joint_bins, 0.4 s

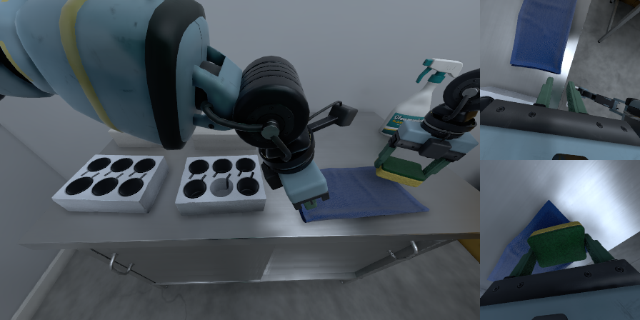R joints -8 120 32 100 -69 78 -126, 488 -434 74, 1 -2 -100, -49 -87 1, 86. L joints 149 8 -100 108 -70 50 13, 377 -130 127, 6 -46 -89, -99 -10 -1, 27. Torso joints 378. Camera 207 -2 384, 72 -2 -69, -2 -100 0

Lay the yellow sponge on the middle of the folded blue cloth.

111 147 145 161 125 109 126 197 128 128 128 128 128 128 128 63 129
